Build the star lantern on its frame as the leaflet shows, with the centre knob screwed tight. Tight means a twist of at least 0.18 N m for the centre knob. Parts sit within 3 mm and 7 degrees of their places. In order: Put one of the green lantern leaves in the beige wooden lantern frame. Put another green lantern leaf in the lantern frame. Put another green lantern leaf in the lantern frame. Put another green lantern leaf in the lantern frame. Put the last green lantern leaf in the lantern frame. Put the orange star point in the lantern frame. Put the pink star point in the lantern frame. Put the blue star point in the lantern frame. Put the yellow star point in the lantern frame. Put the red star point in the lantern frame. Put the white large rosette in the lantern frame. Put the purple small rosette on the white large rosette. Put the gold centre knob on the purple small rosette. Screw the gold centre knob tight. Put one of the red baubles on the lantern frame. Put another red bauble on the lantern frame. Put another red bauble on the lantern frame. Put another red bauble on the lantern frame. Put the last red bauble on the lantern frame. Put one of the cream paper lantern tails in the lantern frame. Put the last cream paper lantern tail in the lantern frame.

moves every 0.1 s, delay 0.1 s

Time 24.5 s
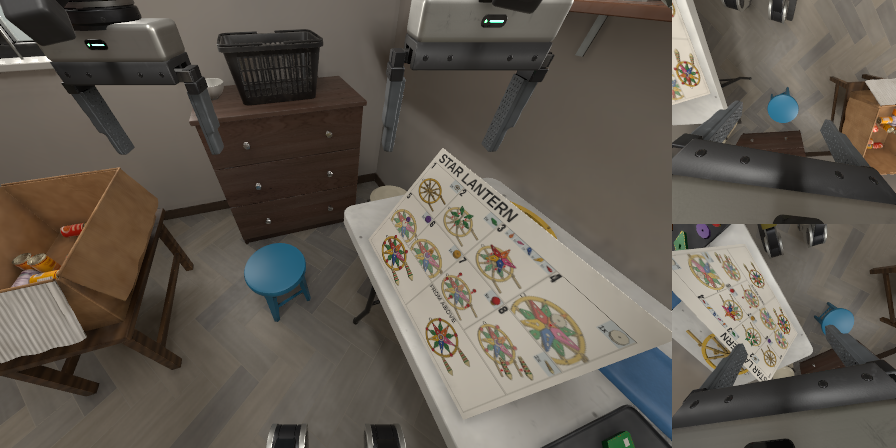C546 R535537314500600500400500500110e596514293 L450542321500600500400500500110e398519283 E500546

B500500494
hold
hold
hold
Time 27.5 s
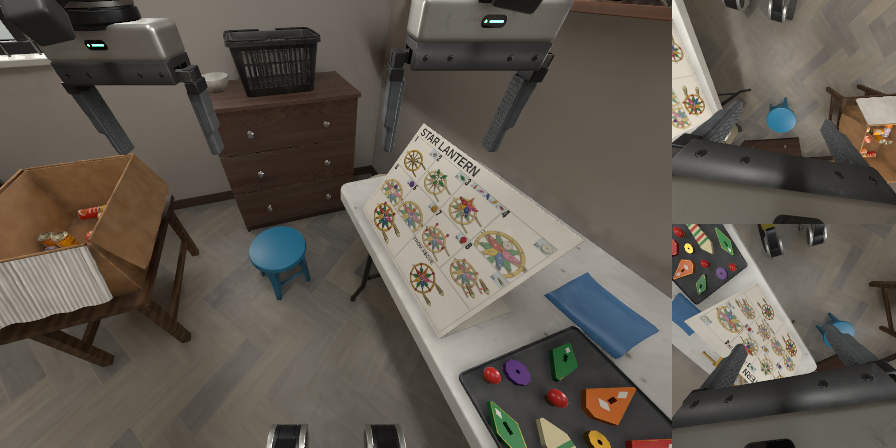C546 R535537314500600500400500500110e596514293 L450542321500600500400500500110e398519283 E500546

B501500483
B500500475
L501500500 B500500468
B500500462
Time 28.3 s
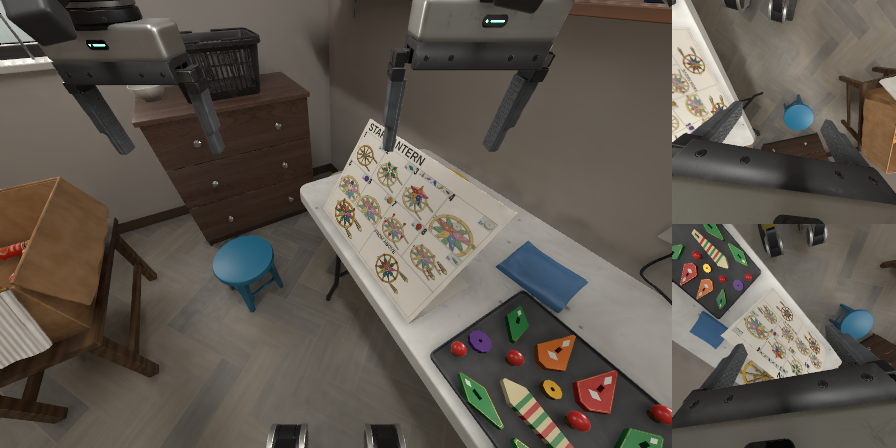C546 R535537314500600500400500500110e594515295 L450542321500600500400500500110e396519281 E500546

B500500435
R501500499 B500500431
B500500427
B500500424
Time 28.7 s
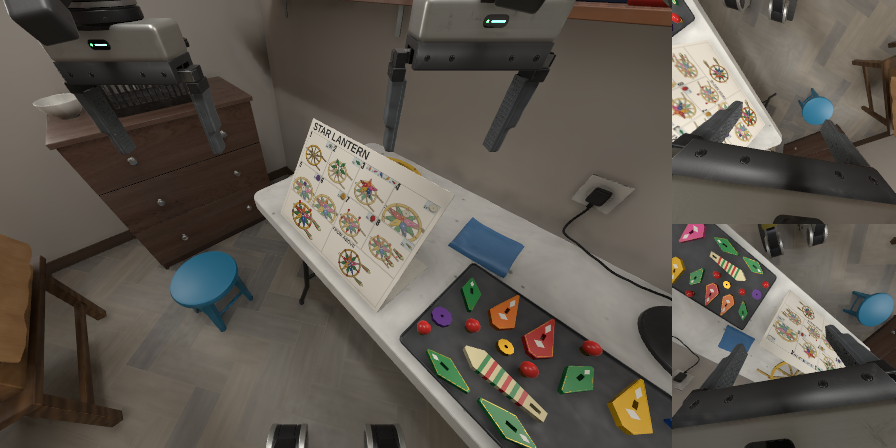C546 R535537314500600500400500500110e596515293 L451542321500600500400500500110e398519284 E500546

B500500421
B500500419
B500500417
B500500416
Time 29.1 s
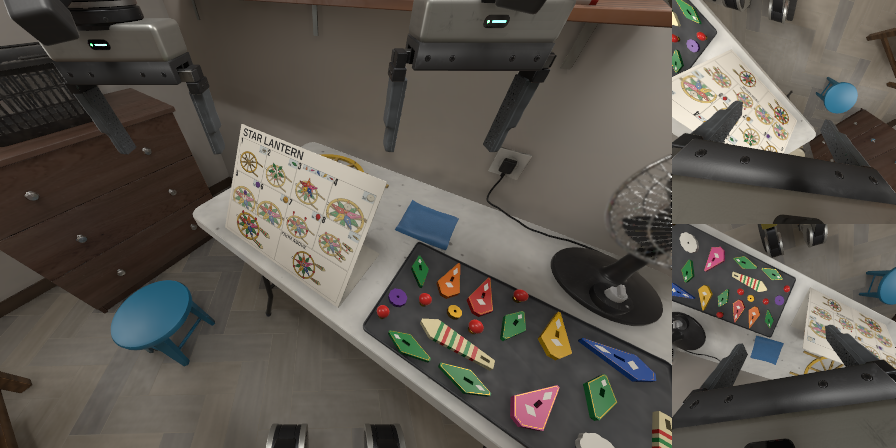C546 R535537314500600500400500500110e594515296 L451542321500600500400500500110e396519280 E500546

B500500416
B500500417
B500500418
B500500419
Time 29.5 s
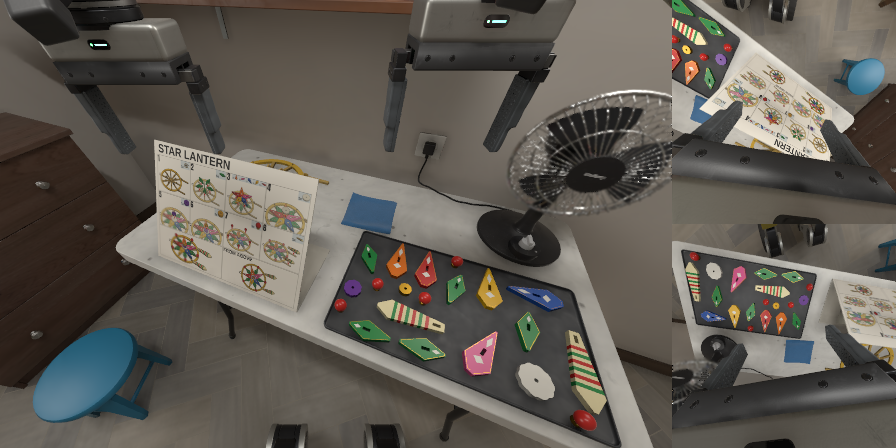C546 R535537314500600500400500500110e596515293 L451542321500600500400500500110e398519284 E500546

B500500421
B500500424
B500500427
B500500431
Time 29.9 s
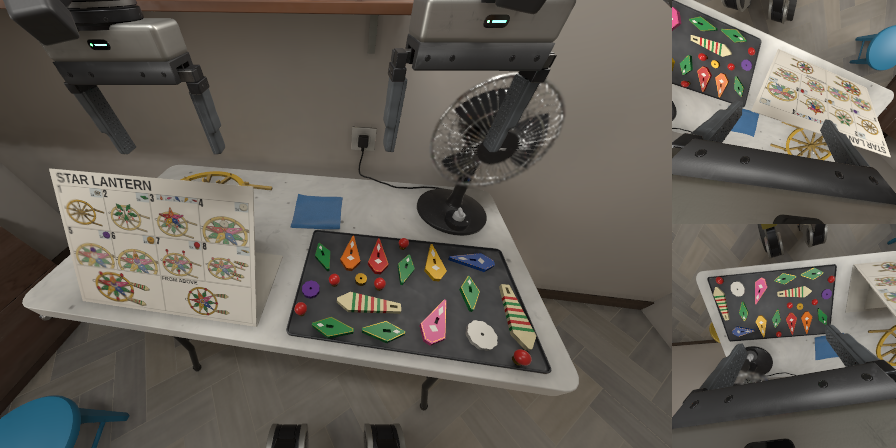C546 R535537314500600500400500500110e594515295 L451542321500600500400500500110e396519281 E500546

B500500435
B500500439
B500500444
B500500450
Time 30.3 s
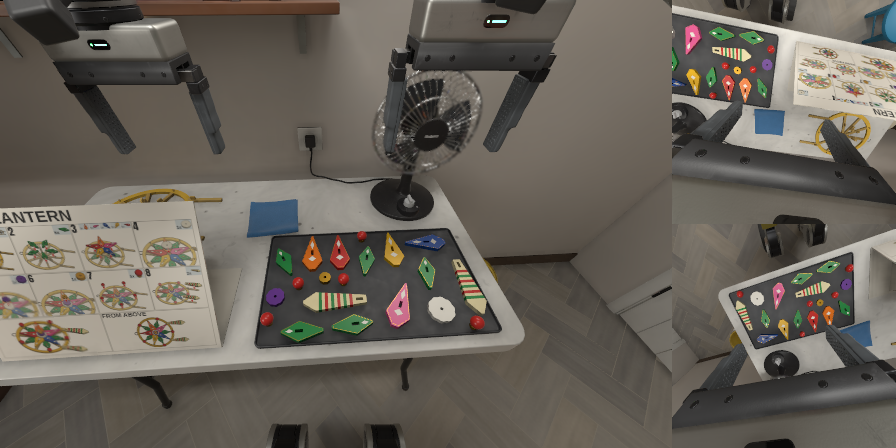C546 R535537314500600500400500500110e595515295 L451542321500600500400500500110e397519282 E500546

R499500500 B500500457
L499500499 B500500463
B500500469
B500500475
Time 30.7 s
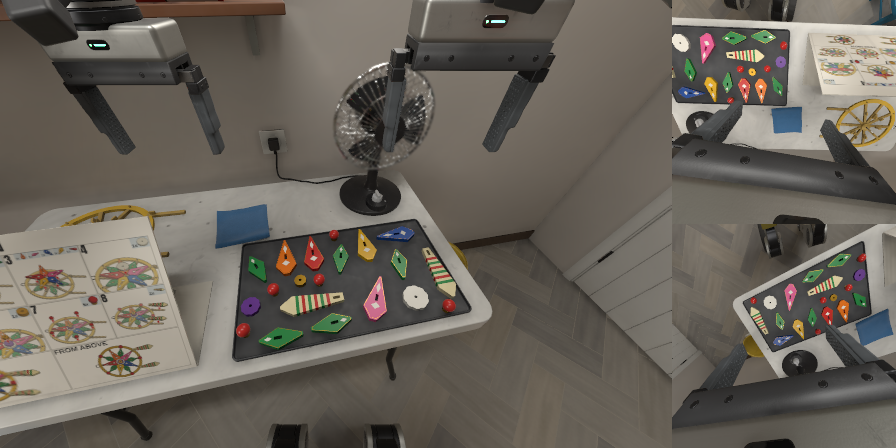C546 R535537314500600500400500500110e596515293 L450542321500600500400500500110e398519284 E500546

B500500482
R499500500 L499500500 B500500489
hold
hold
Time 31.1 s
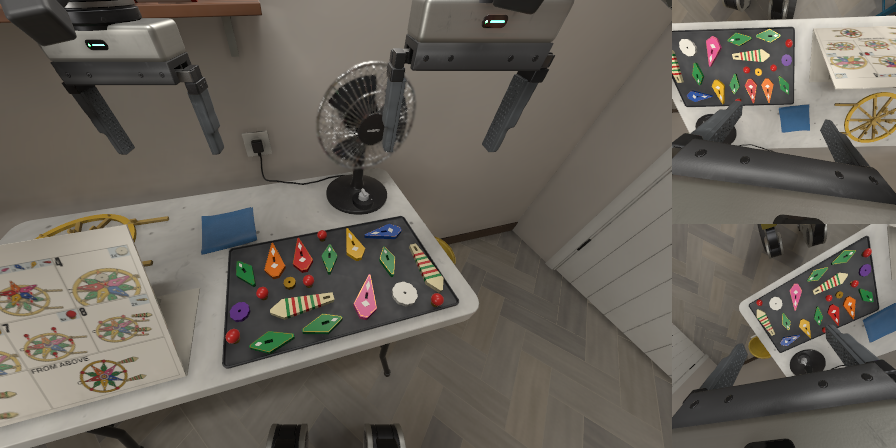C546 R535537314500600500400500500110e596515293 L450542321500600500400500500110e398519284 E500546

hold
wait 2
B500500498
B500500494
B500500488
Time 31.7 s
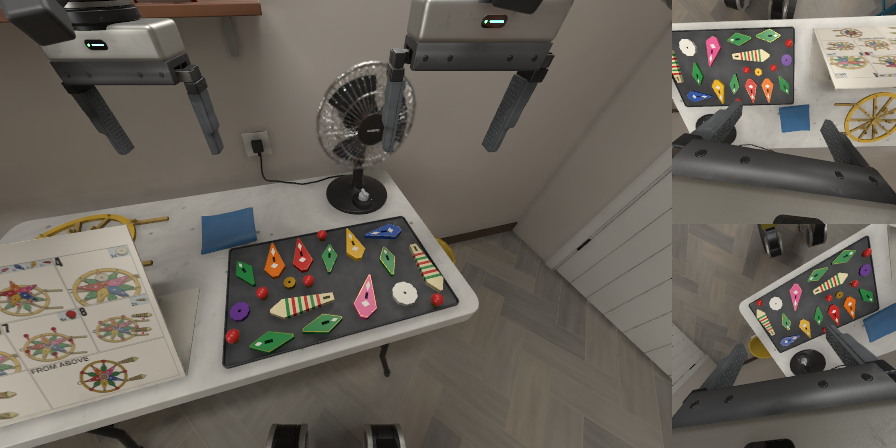C546 R535537314500600500400500500110e596515293 L450542321500600500400500500110e398519284 E500546

B500500481
B500500474
R501500500 B500500468
L501500500 B500500462
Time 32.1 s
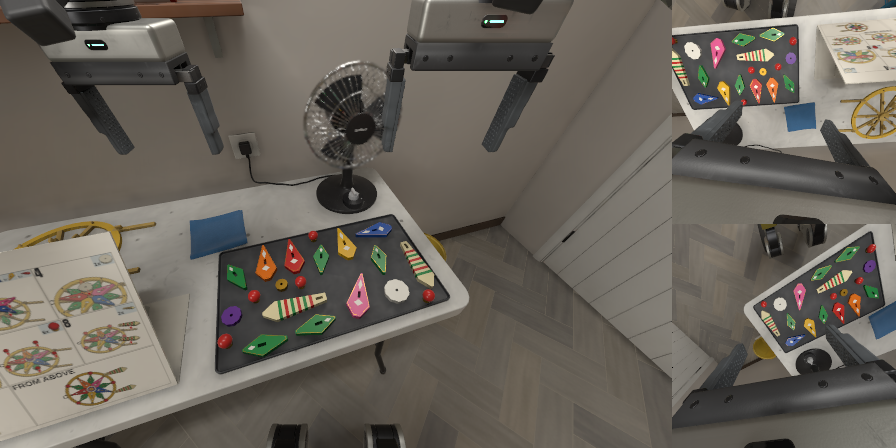C546 R535537314500600500400500500110e596515293 L450542321500600500400500500110e398519283 E500546

B500500457
B500500452
B500500447
B500500442
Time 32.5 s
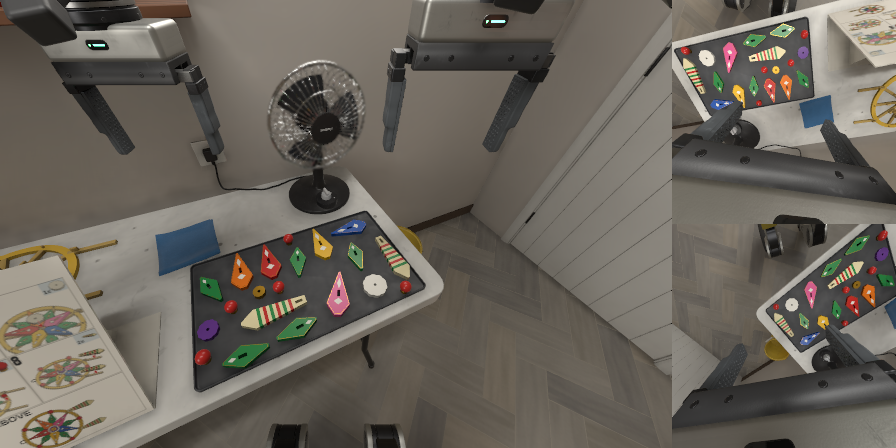C546 R535537314500600500400500500110e598515291 L450542321500600500400500500110e399519286 E500546

B500500437
L501500501 B500500433
B500500429
R501500500 B500500426
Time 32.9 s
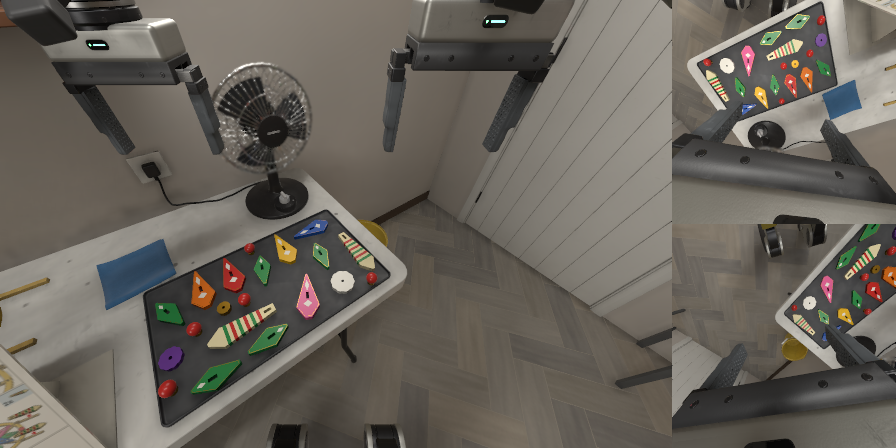C546 R535537314500600500400500500110e596515293 L451542321500600500400500500110e398519284 E500546

B500500423
B500500421
B500500419
B500500417
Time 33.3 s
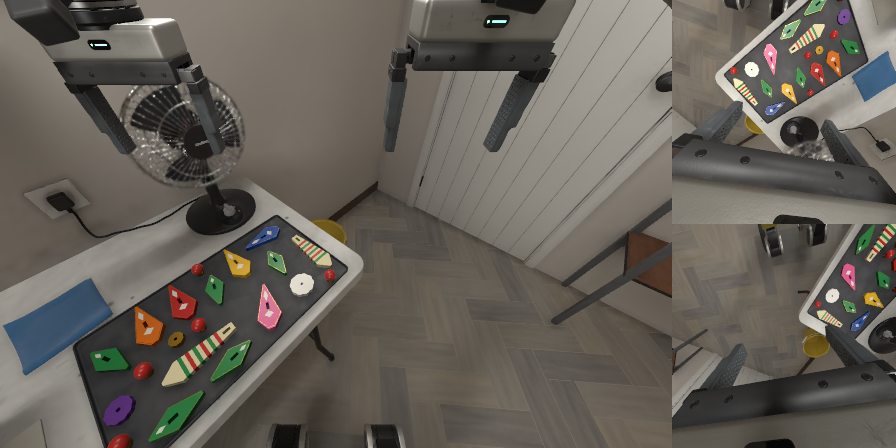C546 R535537314500600500400500500110e599515290 L451542322500600500400500500110e400519287 E500546

B500500416
B500500416
R500500499 B500500416
B500500416
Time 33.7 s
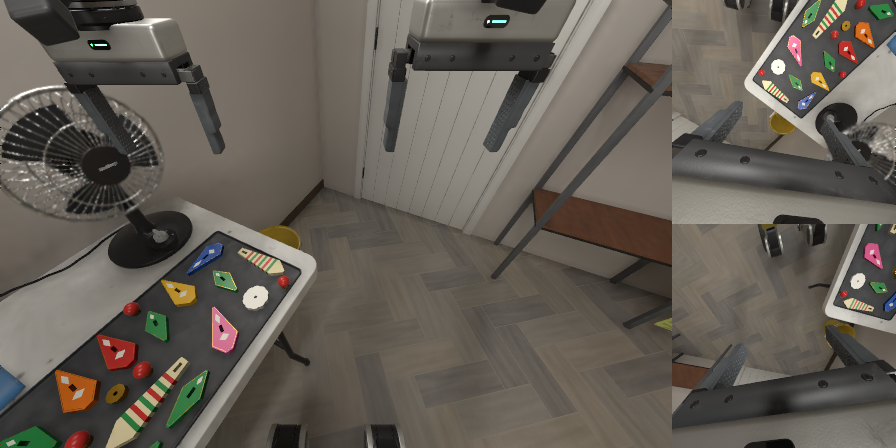C546 R535537314500600500400500500110e599515290 L451542322500600500400500500110e400519287 E500546

B500500417
B500500418
B500500420
B500500423
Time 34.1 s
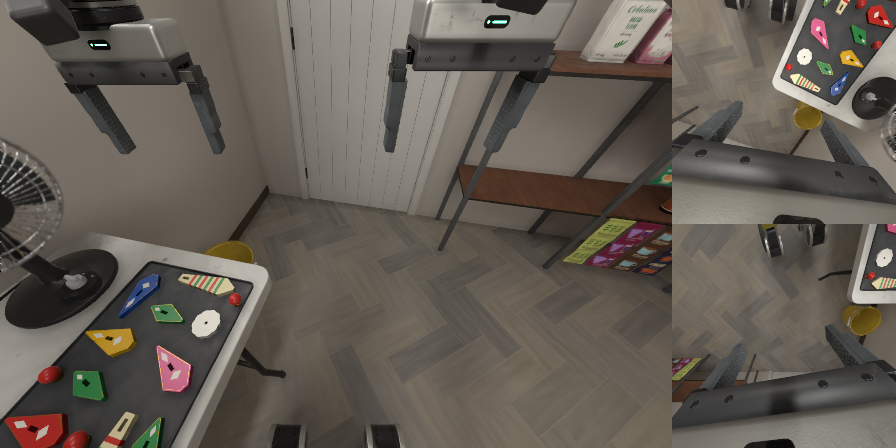C546 R535537314500600500400500500110e599515290 L451542321500600500400500500110e400519287 E500546

B500500426
B500500429
B500500432
B500500436
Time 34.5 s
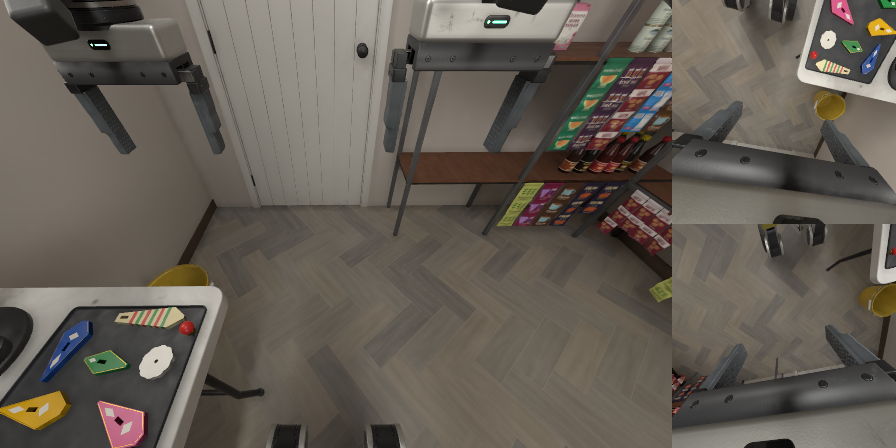C546 R535537314500600500400500500110e596515293 L451542321500600500400500500110e398519284 E500546

B500500441
B500500446
R499500500 B500500451
L499500499 B500500456
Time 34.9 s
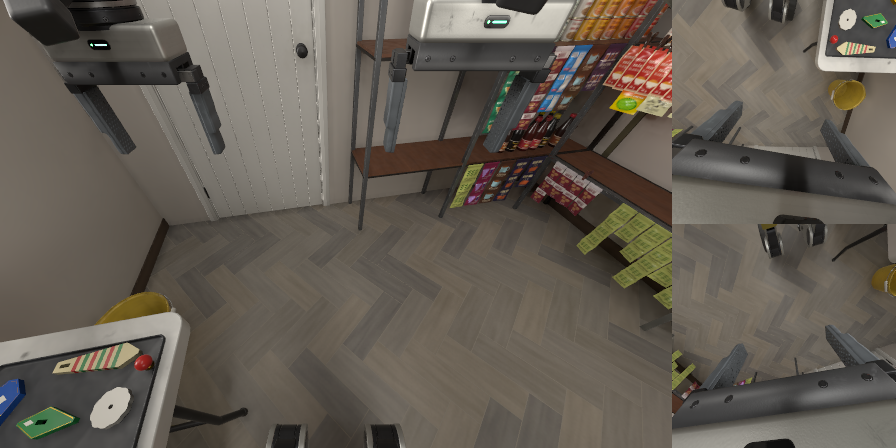C546 R535537314500600500400500500110e596515293 L451542321500600500400500500110e398519284 E500546

B500500461
B500500467
B500500474
B500500480
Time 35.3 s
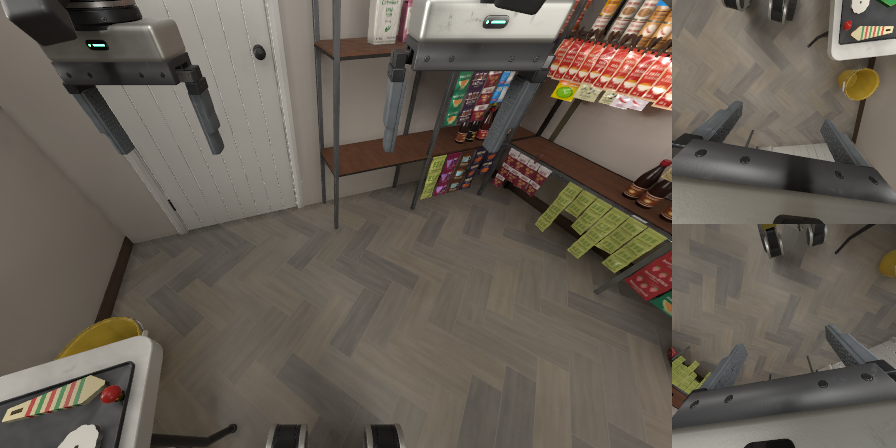C546 R535537314500600500400500500110e596515293 L450542321500600500400500500110e398519284 E500546

R499500501 B500500486
L499500500 B500500492
B497500500
B489500511
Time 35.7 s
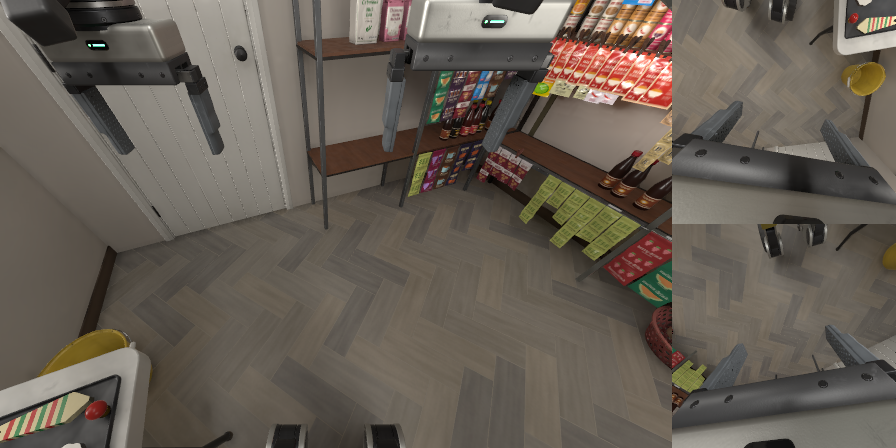C546 R535537314500600500400500500110e596515293 L450542321500600500400500500110e398519283 E500546

B476499525
B463499538
R499498497 L499499497 B453498548
R498499498 L499499498 B445497556
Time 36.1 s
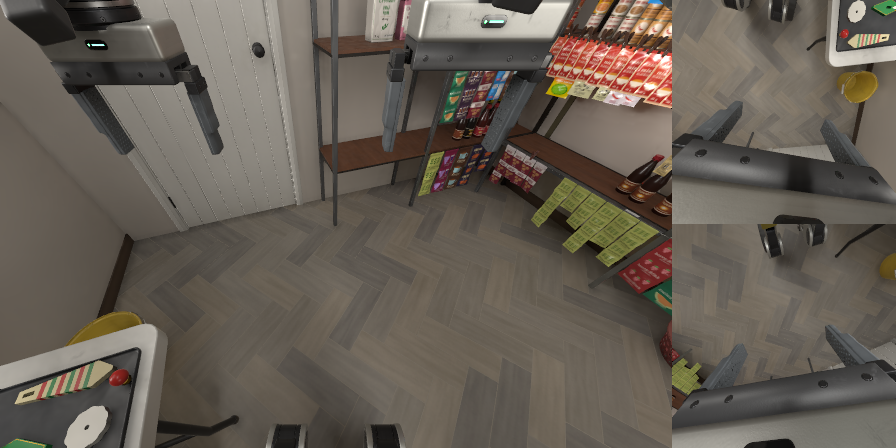C546 R535537314500600500400500500110e594514292 L450542321500600500400500500110e396519278 E500546

B440497561
L500499499 B438497563
B439496562
B443496558
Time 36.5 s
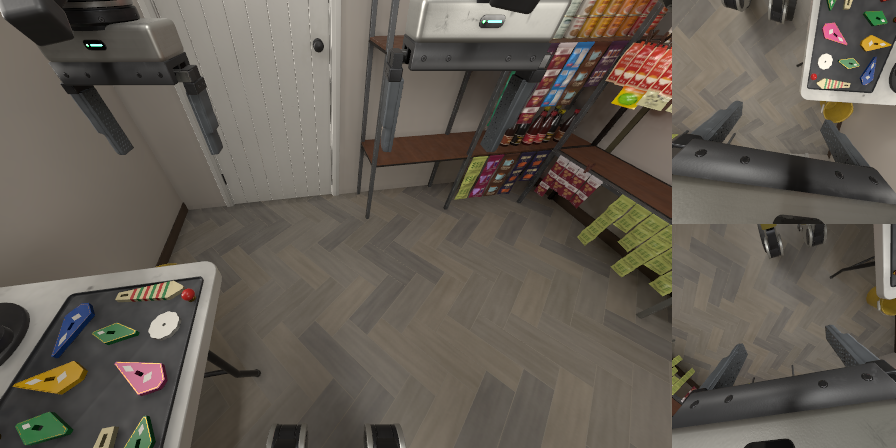C546 R534537314500600500400500500110e594514292 L450542321500600500400500500110e396519277 E500546

B450497551
B460499542
B472499530
R501501502 L501501502 B484500517
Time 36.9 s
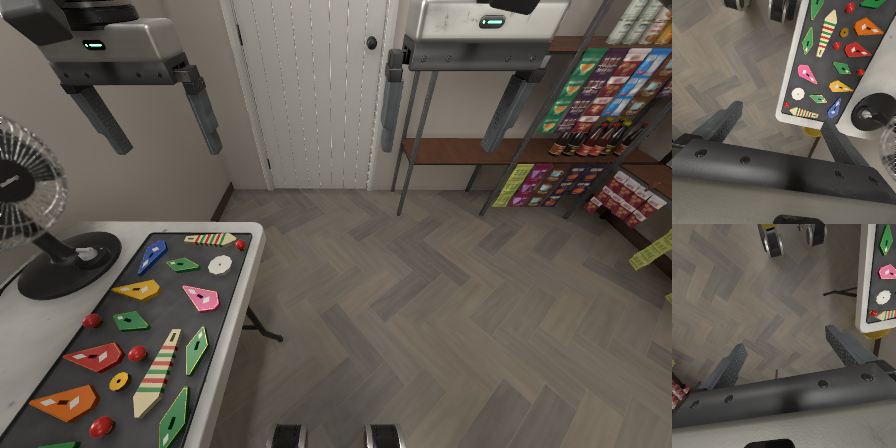C546 R534537314500600500400500500110e595515293 L450542321500600500400500500110e397519282 E500546

R502501502 L503501502
hold
hold
hold
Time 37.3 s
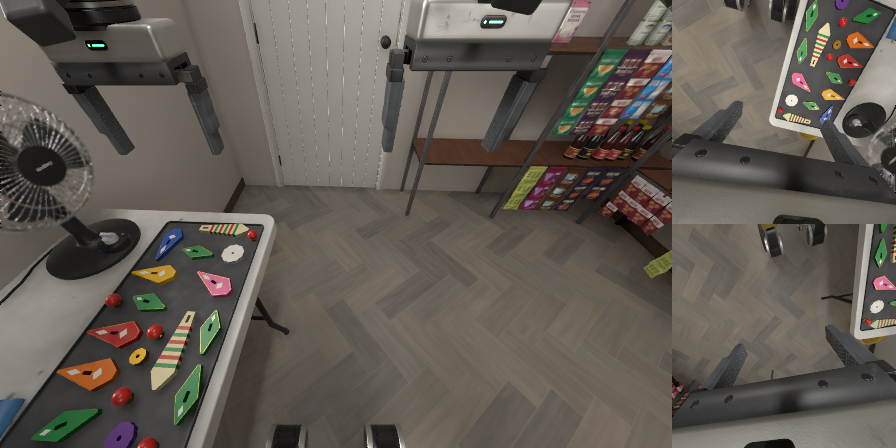C546 R535537314500600500400500500110e596515293 L450542321500600500400500500110e398519283 E500546

hold
hold
hold
E506500
E528500
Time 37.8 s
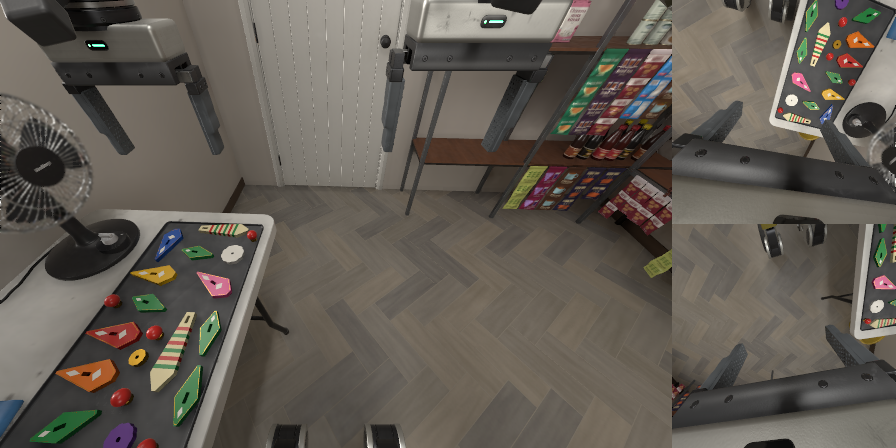C546 R535537314500600500400500500110e596515293 L450542321500600500400500500110e398519284 E500546

E560500
E593500
E617500
E627500
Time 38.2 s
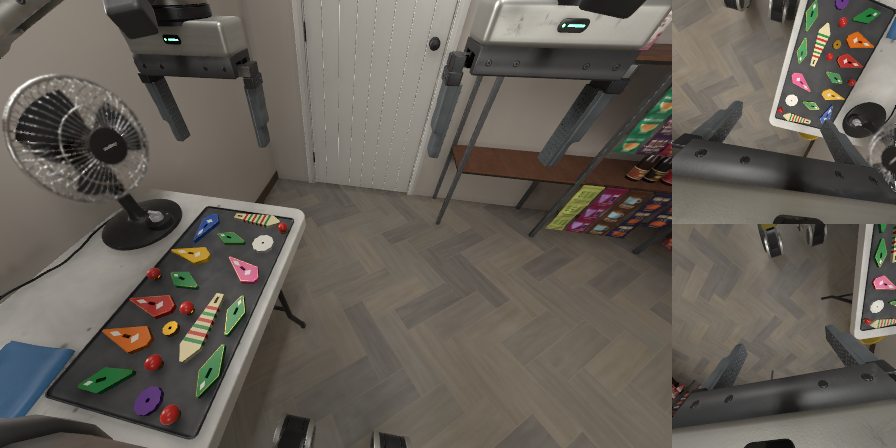C546 R557537303500600500404500527110e610515266 L477542332500600500404500527110e416519310 E515546

E622500
E600500
E566500
hold
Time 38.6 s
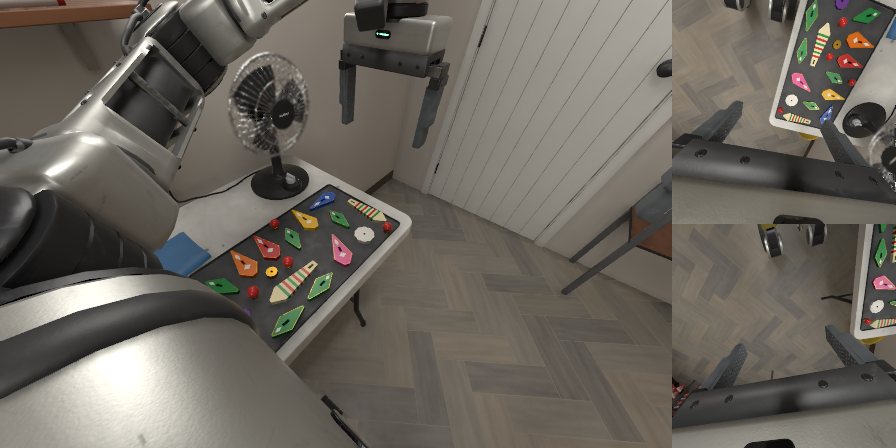C546 R587537266500600500431500572110e615515207 L534542331500600500431500572110e470519343 E546546

hold
hold
hold
hold
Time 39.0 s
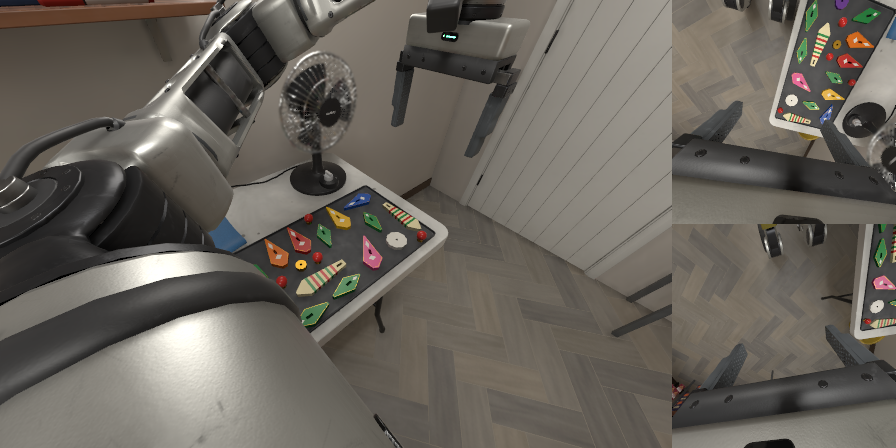C546 R589537262500600500434500575110e614515202 L539542330500600500434500575110e476519345 E549546

hold
L499506504500497500495e495499500
L498513509500493500490e489497500
L496519515500489500500e484496500
L495523520500486500495e483497500
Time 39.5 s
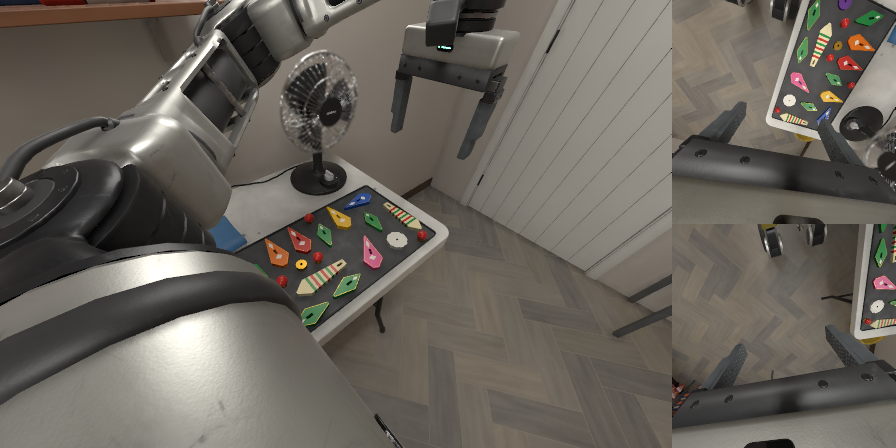C546 R589537262500600500434500575110e614514202 L538547334500600500427500568100e471518345 E549546

L496526522500485500500e485503501
L497527523500485500496
L496527523500485500500
L495526523500485500495
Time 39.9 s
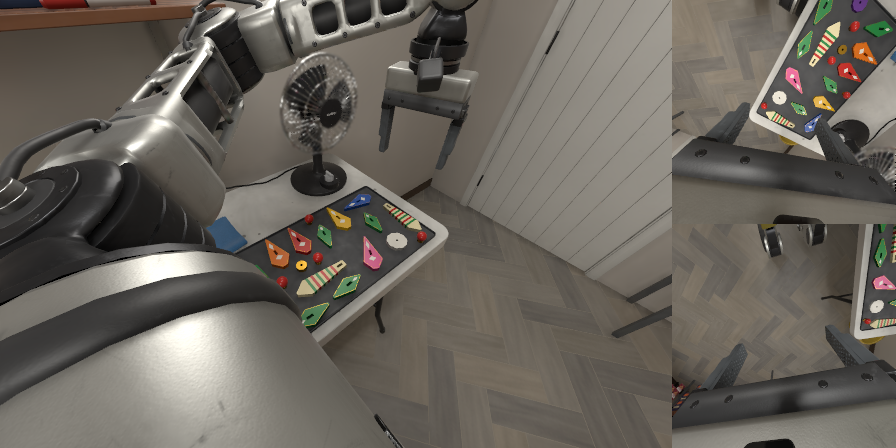C546 R589538262500600500434500575110e614515202 L536561345500600500412500548086e466522345 E549546

L497525521500485500500
L498525520500485500496
L499526520501485500500
L498525520501485500495
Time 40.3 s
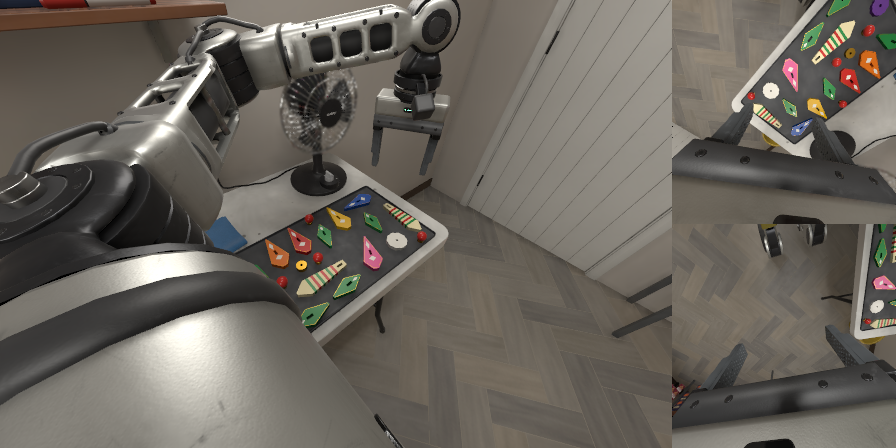C546 R589538262500600500434500575110e614515202 L535571353499600500404500529082e464526346 E549546

L498520516500488499500
L499514512500492499500
L499507507500496500500
L500502502
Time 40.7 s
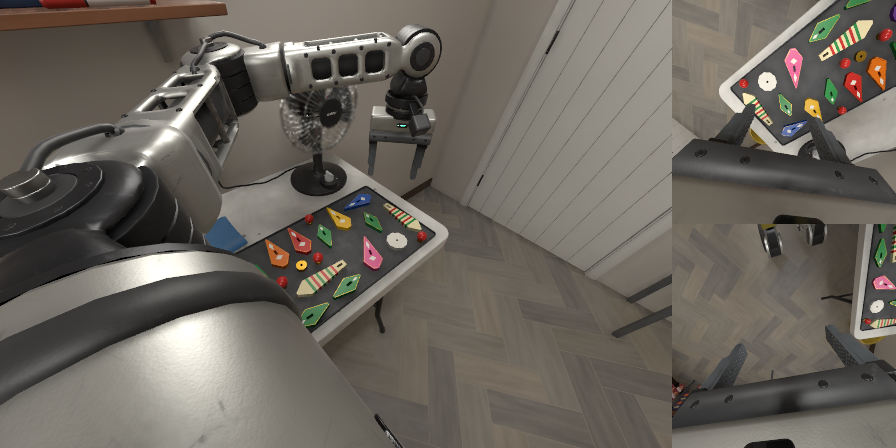C546 R589538262500600500434500575110e614515202 L534577358500600499401500516077e464529346 E549546

hold
hold
L500505503500496500487
L500511507500493500500
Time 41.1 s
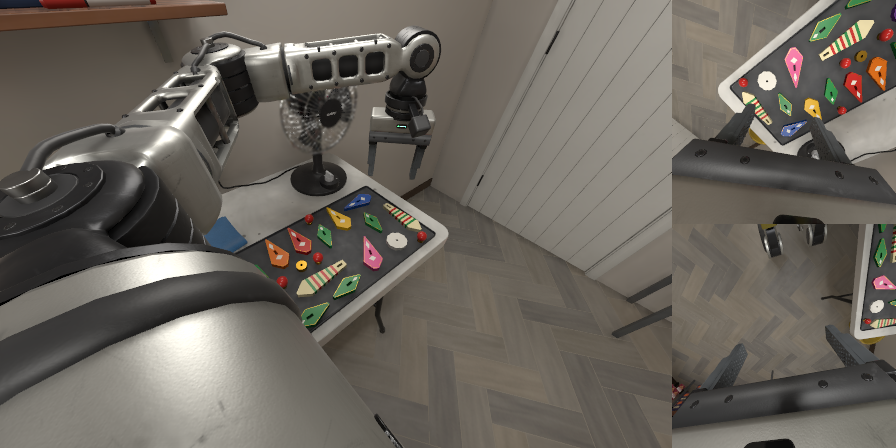C546 R589538262500600500434500575110e614515202 L534579359500600499401500512064e464529346 E549546

L499518510500489500500
L498523512501486500500
Re500501500 L498525513501485500500e501505500
L500525514500485500500
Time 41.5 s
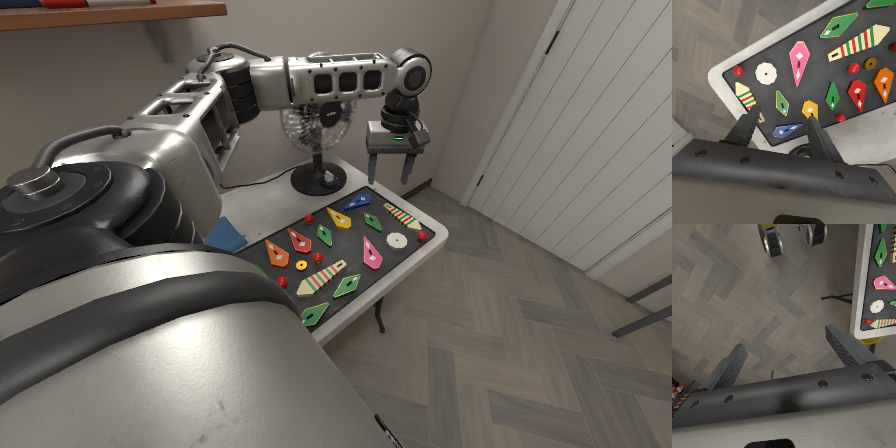C546 R589538262500600500434500575110e614515202 L534587364500600500400500494064e464531346 E549546

L500524513500485500500
L499525513500485500500
L499525512500485499500
L498526510501485499500
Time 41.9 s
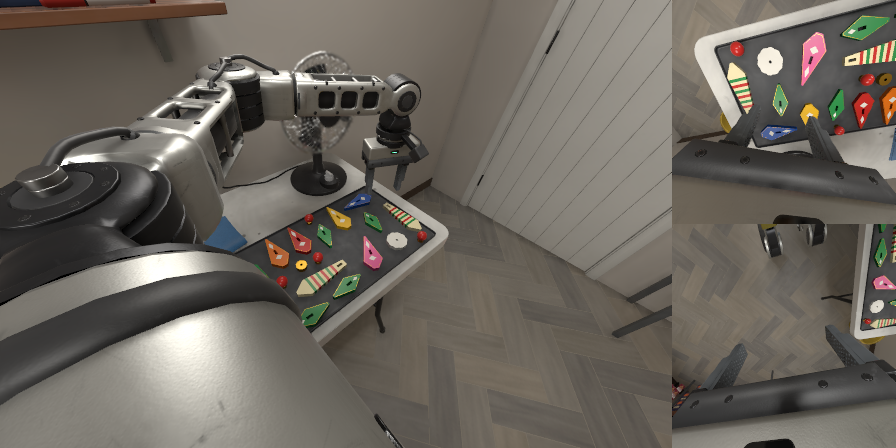C546 R589538262500600500434500575110e614515202 L534598369500600499404500472064e466535346 E549546

L498527511501485500500
L499526511500485500500
L500520510500488500500
L500513508501492500500
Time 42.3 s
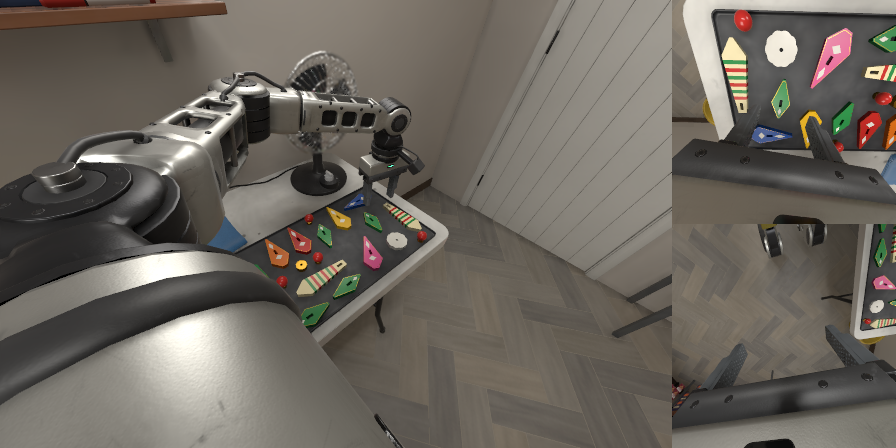C546 R589538262500600500434500575110e614515202 L533609374500600500413500451064e468540346 E549546

L500507505501496500500
hold
hold
hold
hold
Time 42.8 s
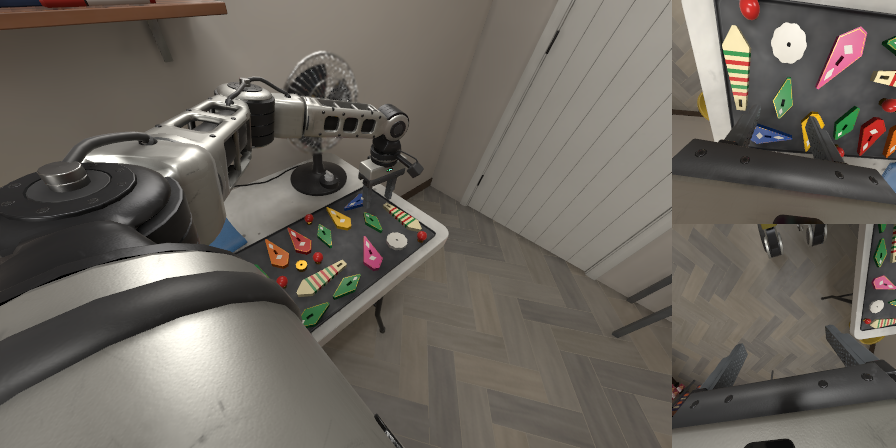C546 R589538262500600500434500575110e614515202 L533611375500600501414500449064e469540346 E549546

hold
hold
L500499500
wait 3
L500506501500500500495
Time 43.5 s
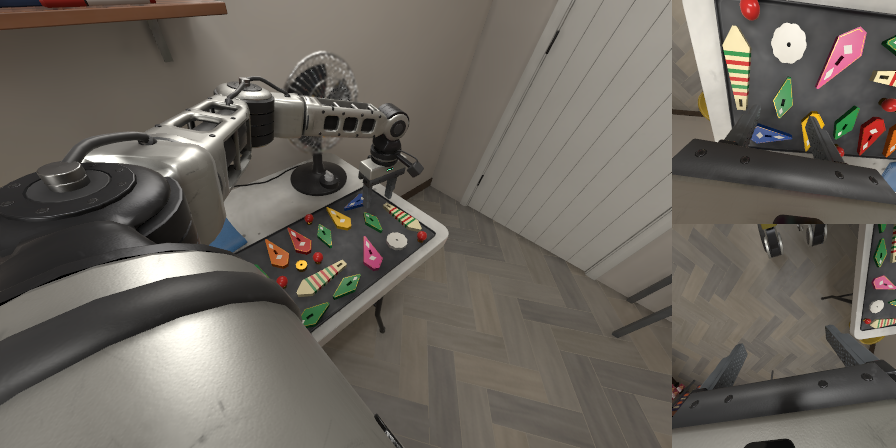C546 R589538262500600500434500575110e614515202 L533610375500600501414500449064e469540346 E549546

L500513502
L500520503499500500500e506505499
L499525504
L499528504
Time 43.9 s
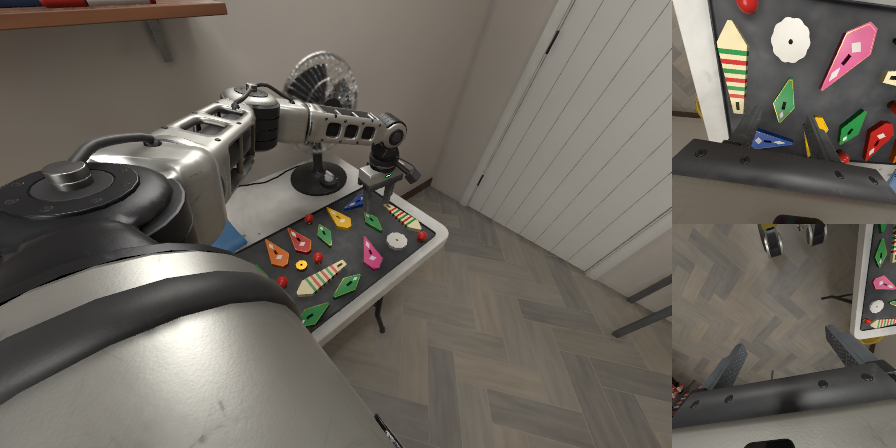C546 R589538262500600500434500575110e614515202 L533620377500600500414500449059e471543345 E549546

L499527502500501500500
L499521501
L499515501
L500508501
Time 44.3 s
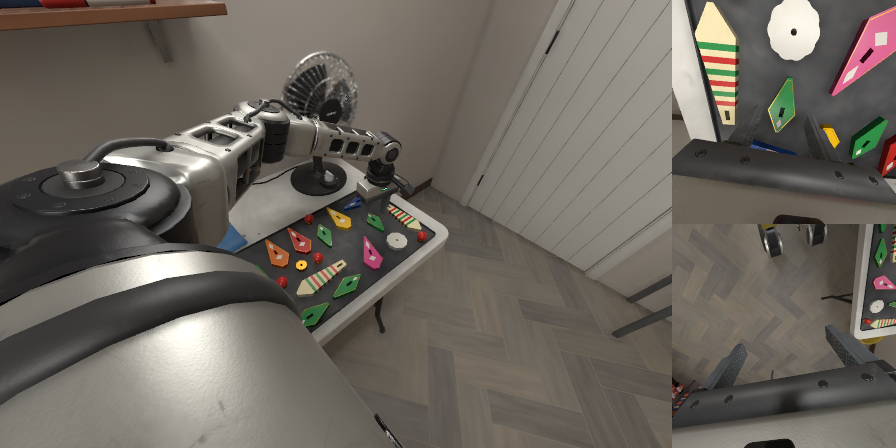C546 R589538262500600500434500575110e614515202 L532628377500600500414499449059e474548344 E549546

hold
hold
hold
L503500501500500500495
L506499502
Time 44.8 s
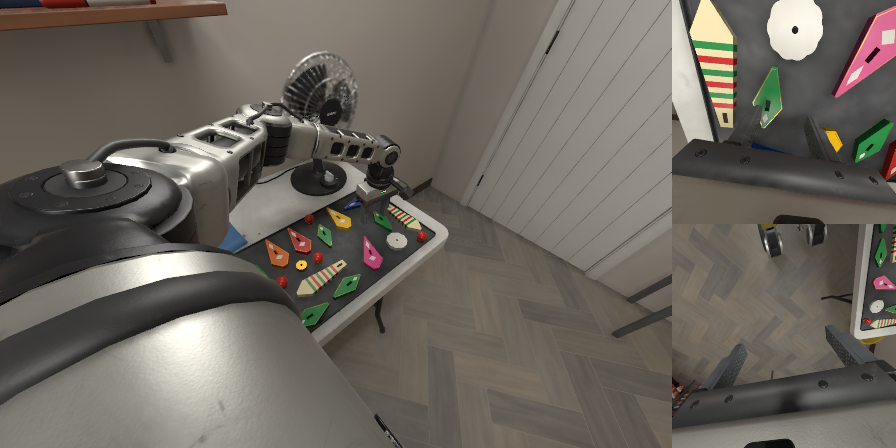C546 R589538262500600500434500575110e614515202 L533629377500600500414500449054e475548344 E549546

L511499502
L514499502
L512500502
L508500502
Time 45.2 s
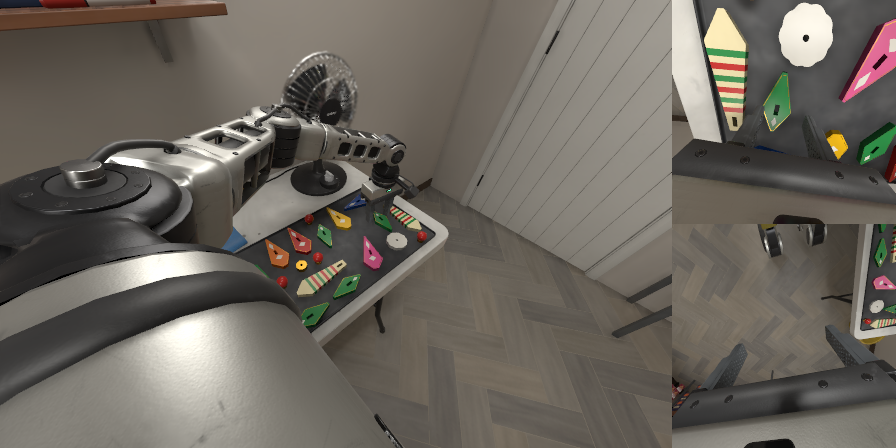C546 R589538262500600500434500575110e614515202 L538628378500600500414500450054e480549343 E549546

L504500501
hold
hold
hold
L500501500500500499500
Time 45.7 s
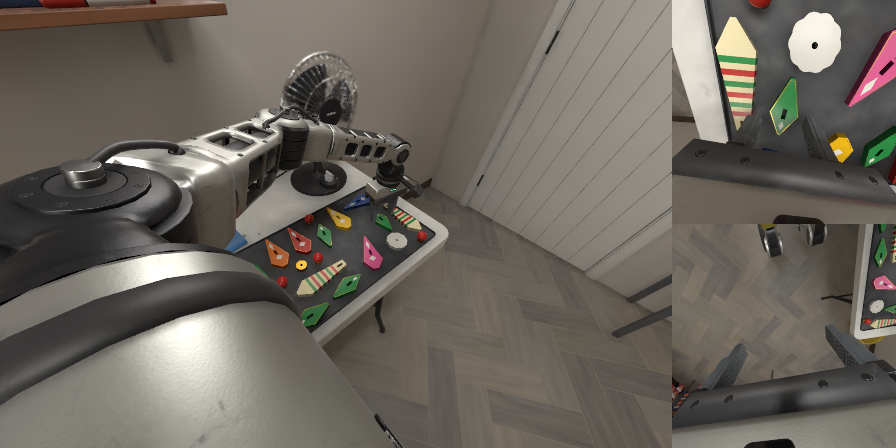C546 R589538262500600500434500575110e614515202 L539628379500600500414500450054e481549343 E549546

L501502499
L501504499501501500500
L501505499
L501505499
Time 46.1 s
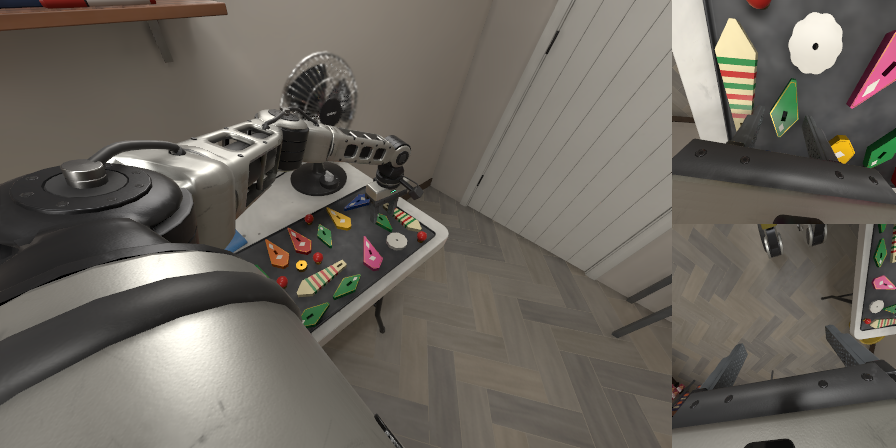C546 R589538262500600500434500575110e614515202 L539630378500600501413501450054e481550343 E549546

L501504499
L500503499
L500503500
L500503501
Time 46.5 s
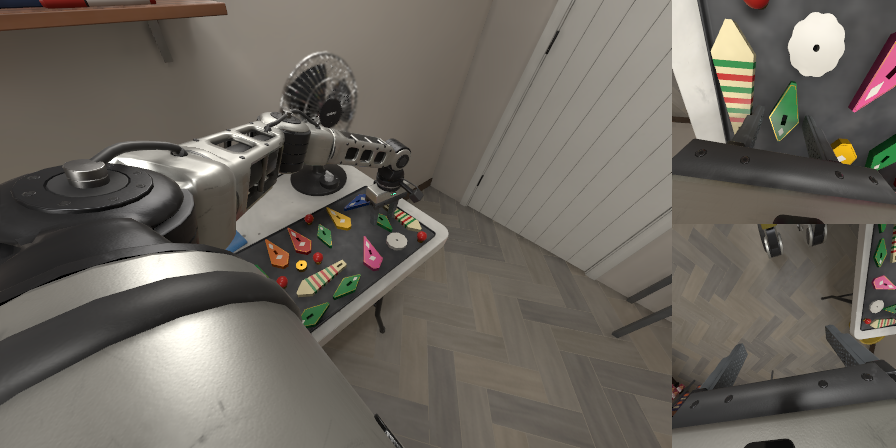C546 R589538262500600500434500575110e614515202 L540632378500600501413500450054e482551343 E549546

L501504501
L500504500
L500504500
L499504500
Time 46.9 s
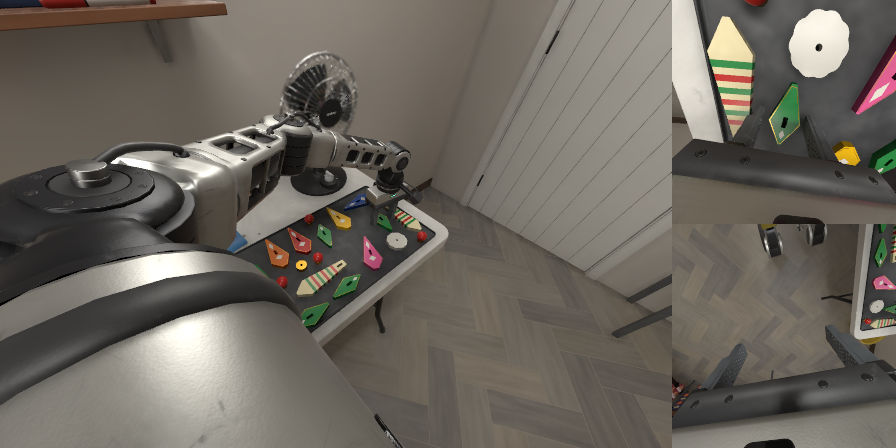C546 R589538262500600500434500575110e614515202 L540633378500600500413500450054e483552342 E549546

L500504499
L500504499
L500500500
hold
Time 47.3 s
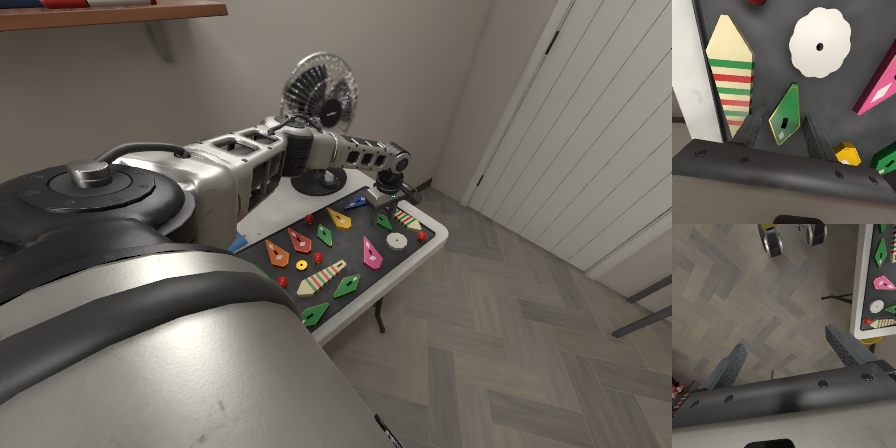C546 R589538262500600500434500575110e614515202 L540633378500600500413500450054e483552342 E549546

hold
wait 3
L500500499
L500499499
hold
